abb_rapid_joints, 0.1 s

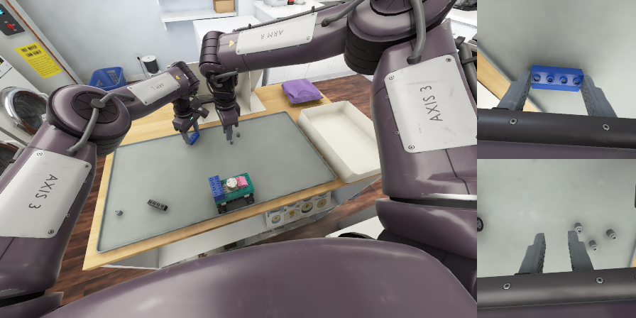R joints 120 10 -126 80 -65 34 61, 551 -65 114, -1 0 -100, 99 14 -1, 28. L joints 98 -7 -134 34 -68 41 11, 651 79 30, 0 0 -100, -82 57 0, 62. Torso joints 688. Base. Head -12 54. Camera 129 -16 540, 57 -12 -81, -21 -98 0
T_ROB_R: MoveAbsJ [119.7,9.7,-125.8,79.9,-65.1,34.2,60.6], vmax, fine, tool0;
T_ROB_R: g_MoveTo 28.0;
T_ROB_L: MoveAbsJ [97.9,-6.7,-134.2,34.3,-68.0,40.9,11.3], vmax, fine, tool0;
T_ROB_L: g_MoveTo 62.3;
Set_torso [688.5];
Set_base [0.0,0.0,0.0];
Set_head [-12.1,54.0];

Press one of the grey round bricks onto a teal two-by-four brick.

T_ROB_R: MoveAbsJ [114.4,5.7,-129.4,67.0,-64.7,36.3,53.1], vmax, fine, tool0;
T_ROB_L: MoveAbsJ [101.6,-3.4,-129.7,41.0,-70.4,37.5,12.6], vmax, fine, tool0;
T_ROB_L: g_MoveTo 52.5;
